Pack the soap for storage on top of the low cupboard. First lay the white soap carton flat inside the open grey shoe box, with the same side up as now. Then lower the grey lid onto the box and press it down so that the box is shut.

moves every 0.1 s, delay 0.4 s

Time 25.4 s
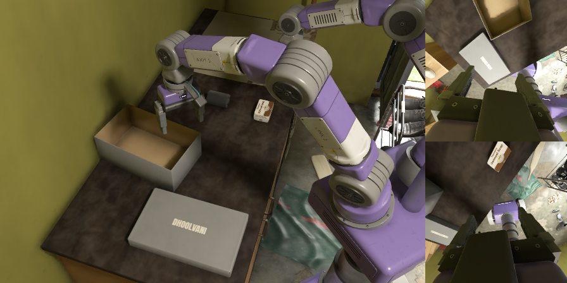C548 R559706501500600500590500545094e617622461 L481686434500600500590500544094e540611391

hold
R508500501 L505503507500502500500
R520500503 L513509519501504500500
R533500506 L523514533502507500500
R543500507 L530518543502509500500
R548500508 L534521547502510500500
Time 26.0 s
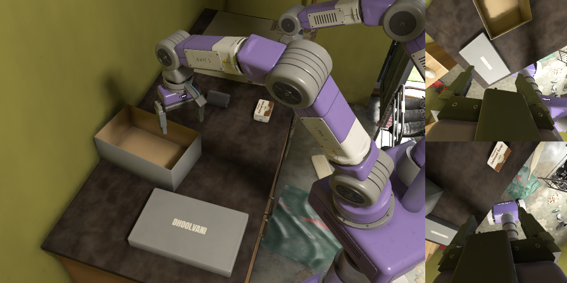C548 R559706501500600500590500545094e617622461 L481686434500600500590500544094e540611391

R549500508 L535523549503511500500
R548500508 L535522550503511500500
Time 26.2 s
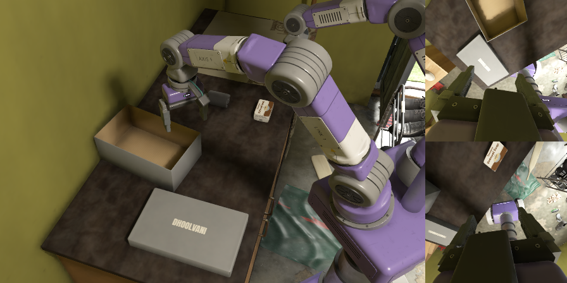C548 R567706502500600500590500545094e623618461 L486690441500600501592499539094e541611393

R546499507 L535522550503511501500
R539499506 L536522550503511501500
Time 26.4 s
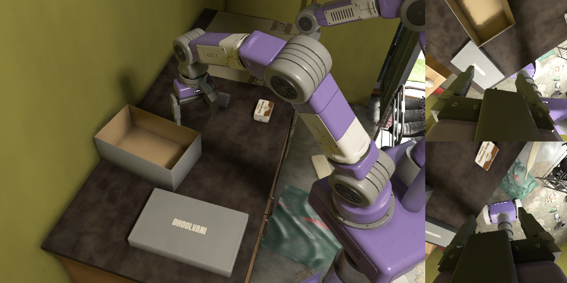C548 R577706503500600500590500545094e630614462 L493694451500600503595499532094e540612397

R530500505 L536522550503511500500
R518500502 L535522550503511500500
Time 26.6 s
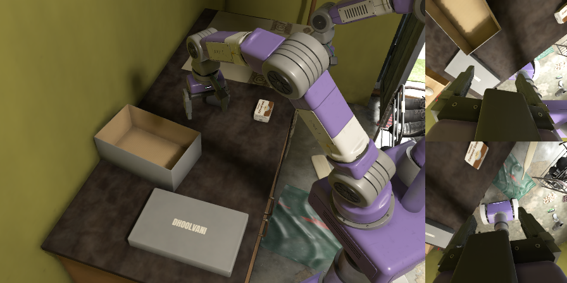C548 R585706505500600500590500545094e633613462 L499698459500600504596498526094e540612399

R507500501 L535523550503511500500
L535522550503511500500
